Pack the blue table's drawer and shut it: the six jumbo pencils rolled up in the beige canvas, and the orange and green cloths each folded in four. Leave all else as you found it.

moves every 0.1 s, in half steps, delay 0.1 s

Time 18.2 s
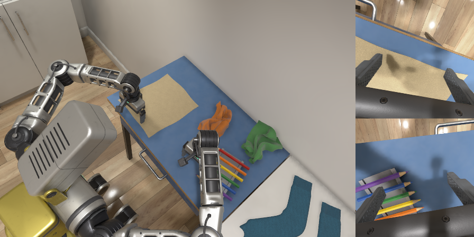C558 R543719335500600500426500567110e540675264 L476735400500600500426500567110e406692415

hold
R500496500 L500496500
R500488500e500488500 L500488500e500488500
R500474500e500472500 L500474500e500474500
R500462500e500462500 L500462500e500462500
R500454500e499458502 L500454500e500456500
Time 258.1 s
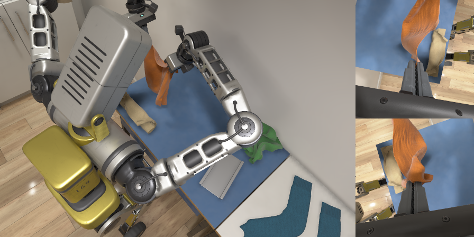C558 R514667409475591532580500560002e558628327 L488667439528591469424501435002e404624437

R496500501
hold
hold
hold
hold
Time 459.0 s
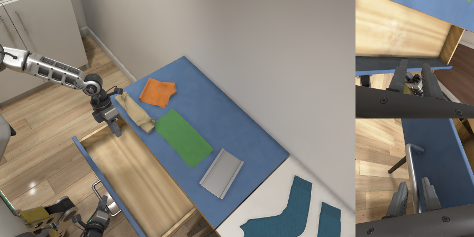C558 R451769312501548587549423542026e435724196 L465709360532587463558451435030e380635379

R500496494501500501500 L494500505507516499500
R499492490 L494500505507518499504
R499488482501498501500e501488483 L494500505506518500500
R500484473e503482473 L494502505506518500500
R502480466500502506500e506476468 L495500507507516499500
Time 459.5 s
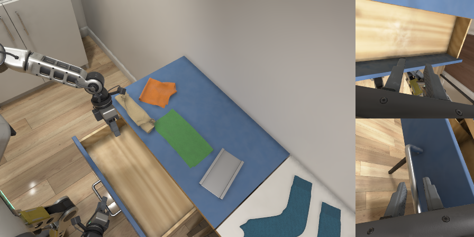C558 R451767309500548588549424542030e436721192 L464709361526589464546455424034e381636379

R503476465498504510500e507472466 L495500507507516499505
R504476472498506518500e508476473 L494500505506518500500
R505478482497506527500e509484483 L494502505506518500500
R505476487496506531500e509490489 L494502505506516500500
R503472489496508531500e509492489 L494500505506516500504
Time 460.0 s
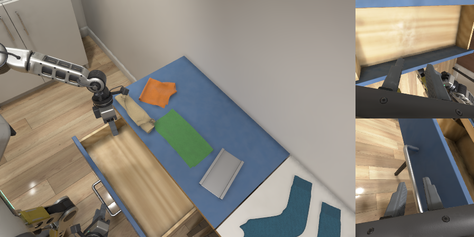C558 R452760302496549587563434541030e438715186 L462709363521591465533460414039e382637379

R500472492496506534500e509494492 L494500505507518499500
R499472493496504534500e509496495 L495500507507518499500
R499468496494504532500e510498499 L495500507506516500500
R496468498491504532500e510502502 L495500507506516500505
R496470501491502532500e512508508 L494500505507518499500
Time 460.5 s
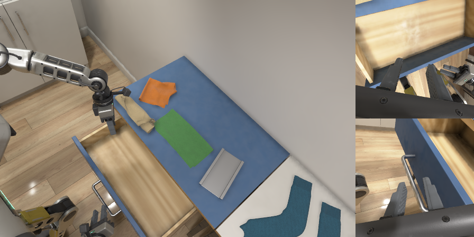C558 R452753299486551585581457540030e440714184 L461709365516593467519465408043e383637379

R497470503490500531500e518512514 L494502505507518499500
R500470506487500531500 L495500507506518500500
R500470508484500530500 L495500507506516500504
R505472512482500527500 L495500507506516500500
R509474513479500525500 L494500505507518499500
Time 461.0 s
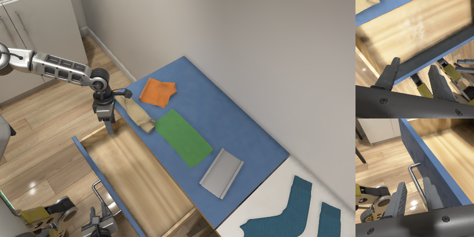C558 R452744301469554578590491542030e448719190 L459709366511595471502471404052e384637378

R516474512475502523500 L495502507507518499500
R521476511475502517500 L495500507506516500500
R515486508484502509500
L499500501500502500503
R500500500
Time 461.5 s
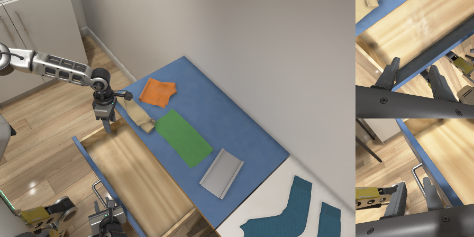C558 R456738304461562568591513540030e458724200 L458710368508596474490475404052e385637378

hold
hold
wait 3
R499500499 L499500499
hold
hold
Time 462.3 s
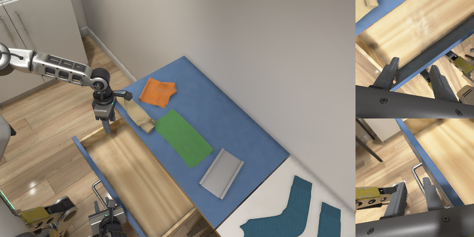C558 R455738303461562568591512540030e457724199 L458710368508596474490475404055e384637378

hold
R517490506486504505500 L497498503504508499503
R532478511471508507500 L495498507507516499504
R542472513469512504500 L495500507506518500500
R546470512470516503500 L495502507506516500500
R548468513472518502500 L495502507507516499500
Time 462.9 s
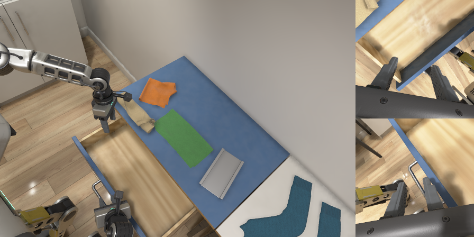C558 R463733306463573558593523530030e471726213 L457709369506597477479479405059e384637378

R548468513473520497500 L495500507506518500505
R548466513475522496500e567476558 L495500507506518500500
R548462513476524495500e580458549 L495500507507518499500
R547458516479524495500e583446543 L495500507507518499500
R545456516480526493500e574440543 L495500507506516500504
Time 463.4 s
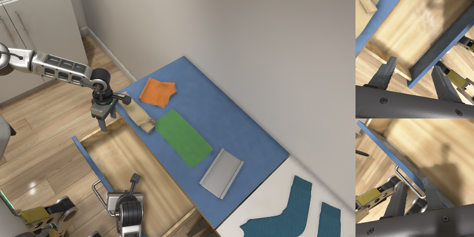C558 R476724309476586544597524504030e491717228 L456709371503598483463485408064e385636378

R542456519480528493500e566436545 L494500505506516500500
R540456523483528494500e559434549 L494500505506518500500
R536456527483528494500e549434553 L495500507506518500500
R532460533483528494500e540434556 L497500508507516499505
R531468537485528495500e533436554 L495500507507516499500
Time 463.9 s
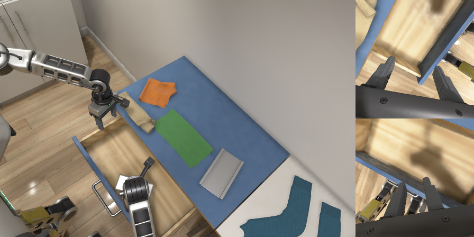C558 R487711316492594532595516474030e506699242 L455709373501599488448490415073e385635378

R534474537485530495500e526438549 L495500507506518500500
R541482533486530494500e521440538 L495500507506518500500
R548488529490530492500e517444525 L495500507507516499504
R558490522495532491500e517446509 L495500507507516499500
R567488514498532491500e516446499 L495500507506518500500
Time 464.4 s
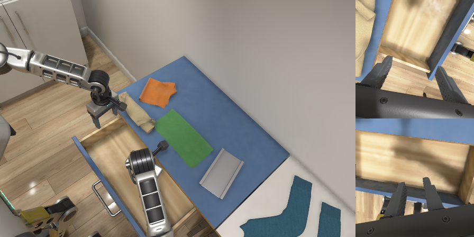C558 R497706324504598521586507449030e511686251 L453710375500600494436495423077e384635378

R570486509500530492500e515448492 L497500508506518500500
R569484505502528490500e510460493 L497500508504516499503
R555484501503520492500 L497498506504512499500
R535488500503512494500 L497498503504508499500
R517494498502506496500
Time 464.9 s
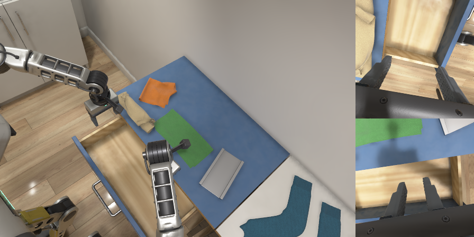C558 R516702327518597518569501427030e515674250 L452709377500600500424500434080e383634378

hold
hold
E500502
E500517
E500542
